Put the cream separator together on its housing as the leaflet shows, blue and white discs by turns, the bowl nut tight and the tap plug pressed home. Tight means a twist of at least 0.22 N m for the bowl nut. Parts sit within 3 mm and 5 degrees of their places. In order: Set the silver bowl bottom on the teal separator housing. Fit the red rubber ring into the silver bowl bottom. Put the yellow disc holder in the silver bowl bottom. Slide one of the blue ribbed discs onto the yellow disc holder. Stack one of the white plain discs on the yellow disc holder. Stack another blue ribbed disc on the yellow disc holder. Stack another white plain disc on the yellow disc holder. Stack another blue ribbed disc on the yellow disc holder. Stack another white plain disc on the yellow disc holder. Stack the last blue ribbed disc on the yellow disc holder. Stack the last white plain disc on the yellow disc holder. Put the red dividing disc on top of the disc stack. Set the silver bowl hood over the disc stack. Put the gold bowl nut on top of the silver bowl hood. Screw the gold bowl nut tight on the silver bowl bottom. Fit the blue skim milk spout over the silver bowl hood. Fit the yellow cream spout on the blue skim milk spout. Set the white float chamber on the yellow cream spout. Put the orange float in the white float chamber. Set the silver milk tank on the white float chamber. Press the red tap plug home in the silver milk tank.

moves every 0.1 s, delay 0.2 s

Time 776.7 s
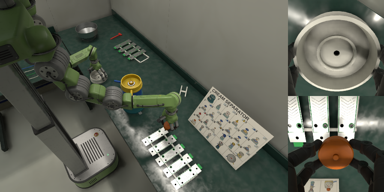C550 R536756399500600500444500583043t519471646i518529646m482529646r482471646e459685398 L399778538500600500414500551126t519574646i518430647m482430647r482572646e352699479

Ri502482495m502482495r502518495 L506483500501501501500
Ri502482495m502482495r502518495 L512482500
Ri502482495m502482495r502518495 L519481500500500500500
Ri502482495m502482495r502518495 L523480501
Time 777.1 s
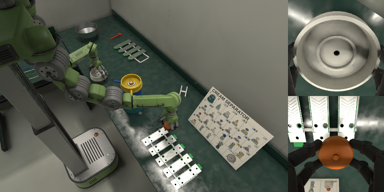C550 R536756399500600500444500583043t519471646i518529646m482529646r482471646e459685398 L401771539499600500414499551126t519574646i518430647m482430647r482572646e352698480

Ri502482495m502482495r502518495 L525480500
Ri502482495m502482495r502518495 L526480499
Ri502482495m502482495r502518495 L526480499t499487504i500522505m500522505
Ri502482495m502482495r502518495 L526480500
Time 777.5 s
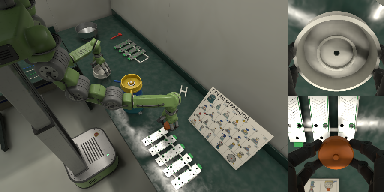C550 R536756399500600500444500583043t519471646i518529646m482529646r482471646e459685398 L410763539499600501414499551126t519574646i518430647m482430647r482572646e356696483

Ri502482495m502482495r502518495 L526480500
Ri502482495m502482495r502518495 L525480500
Ri502482495m502482495r502518495 L524479500e518488511
Ri502482495m502482495r502518495 L524480498
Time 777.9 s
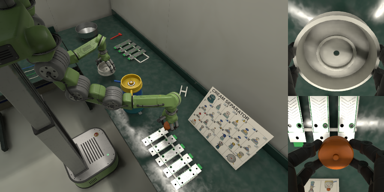C550 R536756399500600500444500583043t519471646i518529646m482529646r482471646e459685398 L421756539499600501414499551126t518573646i518430647m482430647r482571646e363694488

Ri502482495m502482495r502518495 L523480495
Ri502482495m502482495r502518495 L522479493
Rt499511498i502482495m502482495r502518495 L523476491
Ri502482495m502482495r502518495 L522476488
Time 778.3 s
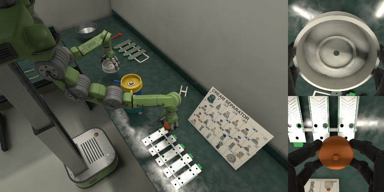C550 R536756399500600500444500583043t519471646i518529646m482529646r482471646e459684398 L432748538499600500414499551126t518573646i518430647m482430647r482571646e370690492

Ri502482495m502482495r502518495 L520475486
Ri502482495m502482495r502518495 L519474485
Ri502483495m502483495r502517495 L517474483
Ri502483495m502484495r502516495 L516474482
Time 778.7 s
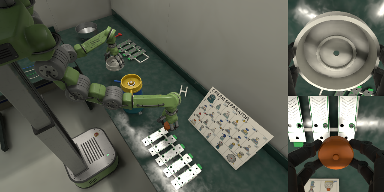C550 R536756399500600500444500583043t519470647i518529646m482529646r482471646e459684398 L441738533499600501414499551126t518573646i518430647m482430647r482571646e376686493

Rt499510498i502484496m502484496r502516496 L515474482
Ri502484496m502484496r503516496 L515474483
Ri503484496m502485496r503516496 L516473484t500486504
Ri503485496m503485496r503516496 L516474484
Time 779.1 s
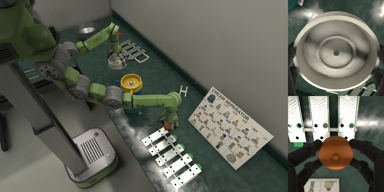C550 R536756399500600500444500583043t518470647i518529646m482529646r482470646e459684397 L449728526499600501414499551126t518573646i518430647m482430647r482571646e381681493

Ri503485496m502485496r503516496 L516474482
Ri502485496m502485496r503516496 L516477479
Ri502485496m502485496r502516496 L516480477
Ri502485496m502485496r502516496 L514484474
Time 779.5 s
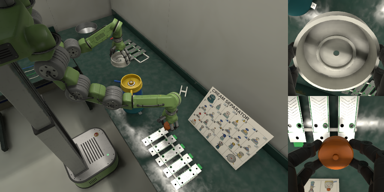C550 R536756399500600500444500583043t518470647i518529646m482529646r482470646e459684398 L456717519499600501414499551126t519573646i518430647m482429647r482571646e386675492

Ri502485496m502485496r502516496 L512488473
Ri502485496m502485496r502516496 L509492472
Ri502485496m502485496r502516496 L508495472e506494491
Rt499511497i502485496m502485496r502516496 L507498472
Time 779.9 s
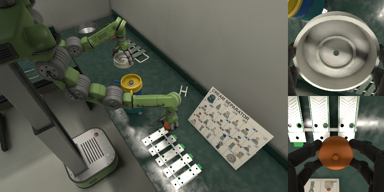C550 R536756399500600500444500583043t518470647i518529646m482529646r482470646e459684398 L463711509499600501414499551126t519573646i518430647m482429647r482571646e391671489

Ri502485496m502485496r502516496 L507499472e506494490
Ri502485496m502485496r502516496 L507500471
Ri502484496m502484496r502516496 L508499471t499486504i501522505m501522505
Ri502484496m502484496r502517496 L508500472
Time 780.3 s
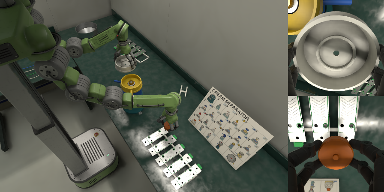C550 R536756399500600500444500583043t518470647i518529646m482529646r482470646e459684398 L467710497499600501414499551126t519573646i518430647m482429647r482571646e394669485

Ri502484496m502484496r502517496 L508499472
Ri502484496m502484496r502517496 L507499472
Ri502484496m502484496r502517496 L506499471
Ri502484496m502484496r502517496 L506499471
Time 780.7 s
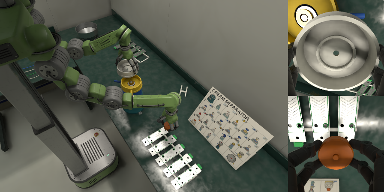C550 R536756399500600500444500583043t518470647i518529646m482529646r482470646e459684398 L471710485499600501414499551126t519573646i518429647m482429646r482571646e397669480

Ri502484496m502484496r502517496 L507499471
Ri502484496m502484496r502517496 L507499473
Ri502484496m502484496r502517496 L507500475
Rt500511497i502484496m502484496r502517496 L505502481
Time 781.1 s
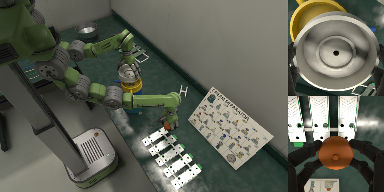C550 R536756399500600500444500583043t518470647i518529646m482529646r482470646e459684398 L475711473499600501414499551126t519573646i518429647m482429646r482571646e400669476

Ri502484496m502484496r502517496 L502504487
Ri502484496m502484496r502517496 L499506494
Ri502484495m502484496r502517495 L498507499
Ri502484495m502484496r502517495
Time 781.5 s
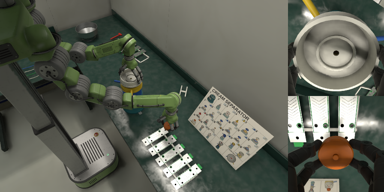C550 R536756399500600500444500583043t519470646i518529646m482529646r482470646e459684398 L478712464499600501414499551126t519573646i518429647m482429646r482571646e403669472

Ri502484496m502484496r502517495 Li501522505m501521505r501473506
Rt499511497i502483496m502483496r502517495 Li501522505m501521505r501473506
Ri502483495m502483495r502517495 Lt499486504i501522505m501522505r501474505
R498496500i502483495m502483495r502517495 L498496500
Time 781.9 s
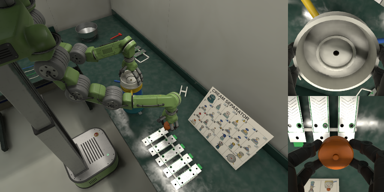C550 R536756399500600500444500583043t519470646i518529646m482529646r482471646e459684398 L477714464499600501414499551126t519572646i518429647m482429646r482571647e403671472

Ri502483495m502483495r502517495 L497497501
Ri502483495m502483495r502517495 L496498503499500499500
Rt499512497i502482495m502483495r502518495
Ri502482495m502483495r502518495
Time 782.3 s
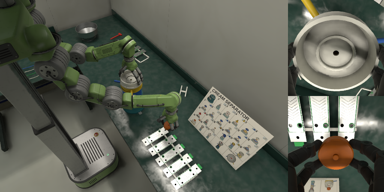C550 R536755399500600500444500583043t518470646i518529646m482529646r482471646e458684398 L477714464499600500414499551126t518572646i518429647m482429646r482570647e403671472

R499499500i502482495m502483495r502518495
Ri502482495m502483495r502518495
Ri502483495m502483495r502518495 Li501522505m501522505r501474505
Ri502483495m502483495r502518495 Li501522505m501522505r501474505
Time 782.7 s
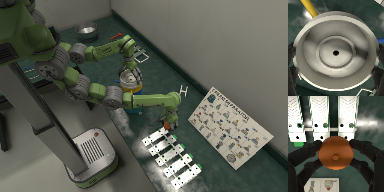C550 R536755399500600500444500583043t518470646i518529646m482529646r482471646e458684398 L477714465500600500414500551126t518572646i518429647m482429646r482570647e402671473

Ri502483495m502483495r502518495 L498500500i501522505m501522505r501474505
Ri502483495m502483495r502518495 L497501501i501522505m501522505r501474505
Ri502483496m502483496r502518495 Li501522505m501522505r501474505
Ri502483496m502483496r502518495 Li501522505m501522505r501474505
Ri502483495m502483495r502517495 L499498500i501522505m501522505r501474505
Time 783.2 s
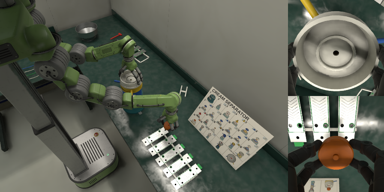C550 R536755399500600500444500583043t518470646i518529646m482529646r482471646e459684398 L477714465500600500414500551126t518572646i518429647m482429646r482570647e402672473

Rt500512497i502482495m502483495r502517495 Li501522505m501522505r501474505
Ri502483495m502483495r502517495 L498499500i501522505m501522505r501475505
Ri502483496m502483496r502517496 L498500500i501522505m501522505r501475505
Ri502483496m502483496r502517496 L498501500i501522505m501522505r501475505
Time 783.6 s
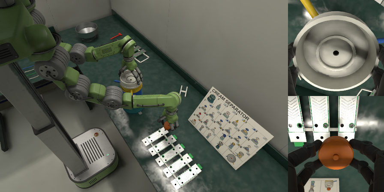C550 R536755399500600500444500583043t518470646i518529646m482529646r482471646e459684398 L477714465500600500414500551126t518572646i518429647m482429646r482570647e402672473

Ri502483496m502483496r502517496 L498502500i501522505m501522505r501475505
Ri502483495m502483496r502517495 L498502500i501522505m501522505r501475505
Ri502483495m502483496r502517495 L499501501i501522505m501522505r501475505
Ri502483496m502483496r502517496 L499501501i501522505m501522505r501475505
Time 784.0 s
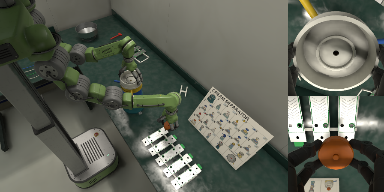C550 R536755399500600500444500583043t519470646i518529646m482529646r482471646e459684398 L477715465500600500414500551126t518572646i518429647m482429646r482570647e402672473

Ri502483496m502483496r502517496 L498502500i501522505m501521505r501475505
Ri502483496m502483496r502517496 L498502500i501522505m501521505r501475505
Ri502483496m502483496r502517496 Li501522505m501521505r501475505
Rt499511497i502483496m502483496r502517496 Li501522505m501521505r502475505
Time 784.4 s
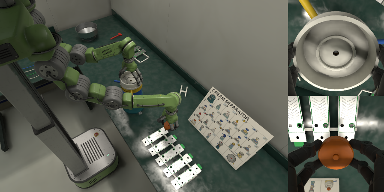C550 R536755399500600500444500583043t519470646i518529646m482529646r482471646e459684398 L477716465500600500414500551126t518572646i518429647m482429646r482570647e402673473

Ri502483496m502484496r502517496 Li502522505m501521505r502475505
Ri502483496m502484496r502517495 Li502522505m502521505r502475505
Ri502484496m502484496r502517496 Lt499492502i501512503m501512503r501486503
Ri502483496m502484496r502517496 Lt500499500i500501500m500501500r500499500
Ri502483496m502484496r502517496 Lt500501500i500499500m500499500r500501500
Ri502483496m502484496r502517496 Lt500502501i500499501m500499501r500501501
Ri502483496m502484496r502517496 Lt500502501i500499501m500499501r500501501
Ri502484496m502484496r502517496 Lt500502500i500499500m500499500r500501500
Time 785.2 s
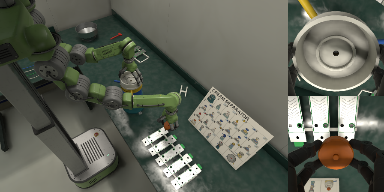C550 R536755399500600500444500583043t518470646i518529646m482529646r482471646e459684398 L477717465500600500414500551126t519574646i518427646m482426646r482573646e402673473

Ri502484496m502484496r502517496 Lt500506496i500493496m500493496r500507496
Ri502484496m502484496r502517496 Lt500512491i500486491m500486491r500514491
Ri502484496m502484496r502517496 Lt500512491i500486491m500487491r500514491
Ri502484496m502484496r502517496 Lt500506496i500492495m500492495r500508495
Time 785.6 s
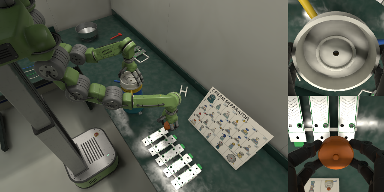C550 R536755399500600500444500583043t518470646i518529646m482529646r482471646e459684398 L477717465500600500414500551126t519580644i518422644m482422644r482577644e402673473

Ri502484496m502484496r502516496 Li500498498m500498498
Ri502484496m502484496r502516496 Lt500499501
Ri502484496m502484496r502517496
Ri502484496m502484496r502517496
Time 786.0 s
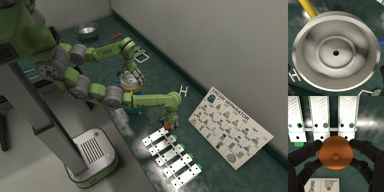C550 R536755399500600500444500583043t518470646i518529646m482529646r482471646e459684398 L477717465500600500414500551126t519589638i518412638m482412637r482588638e402673473

Ri502484496m502484496r502517496
Ri502484496m502484496r502516495
Ri502484496m502484496r502516495
Ri502484496m502484496r502517496
Ri502483496m502484496r502517496
Ri502483496m502483496r502517496
Ri502483496m502483496r502517496
Ri502483496m502484496r502517496
Ri502483495m502483495r502517495
R497496502i502483495m502484495r502517495 L498496500
R494489506i502483496m502484496r502517496 L498489500
R492483509i502483496m502484496r502517496 L498483500
R491478511i502483495m502483496r502517495 L499480501
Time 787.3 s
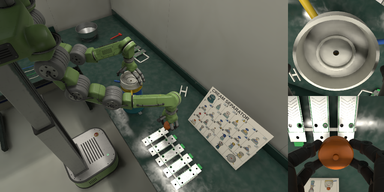C550 R535754399500600500444500583043t518470646i518529646m482529646r482471646e458684398 L477716465500600500414500551126t519588638i518412637m482412637r482588638e402673473

R490477512i502483495m502483496r502517495 L499479501
R491477513i502483495m502483496r502517495 L499478502500500501500
R491477513i502483496m502483496r502517496 L497481506501501500500e501482502
R491478514i502483496m502483496r502517496 L495485515502503499500
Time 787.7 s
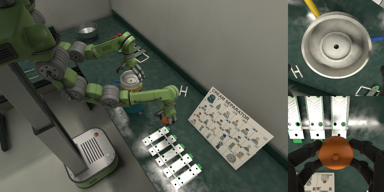C550 R532746404500600500444500583043t518470646i518529646m482529646r482471646e455684399 L477708465500600500414500551126t519588638i518412637m482412637r482588638e403668473

R491478513i502483496m502483496r502517496 L492490523503504497500
R489478513i502483496m502483496r502517496 L491495530504505496500
R488478513i502483496m502484496r502517496 L490499534505505496500
R487479513i502483496m502484496r502517496 L490500535505506497500
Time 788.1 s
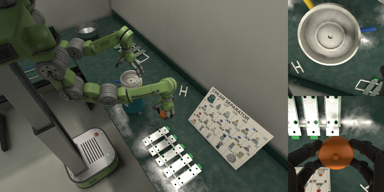C550 R529737409500600500444500583043t518470646i518529646m482529646r482471646e452683401 L476702471503600503416501555126t519588638i518412637m482412637r482588638e401664474

R487478514i502483496m502484496r502517496 L491500535504506496500
R487477514i502484496m502484496r502516496 L492500534504506496500e486505510
R487477515i502484496m502484496r502516496 L491501534505505496500
R486479515i502484496m502484496r502516496 L491500534505505496500
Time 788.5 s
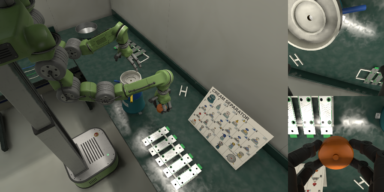C550 R524728415500600500444500583043t518470646i518529646m482529646r482471646e449681403 L472703486509599508421502562126t519588638i518412637m482412637r482588638e395667479

R485480515i502484496m502484496r502516496 L491500535505506496500
R485479515i502484496m502484496r502516496 L490500535505506496500
R485479515i502484496m502484496r502516496 L490501534505506496500
R485479515i502484496m502484496r502516496e493485504 L490502534505505496500
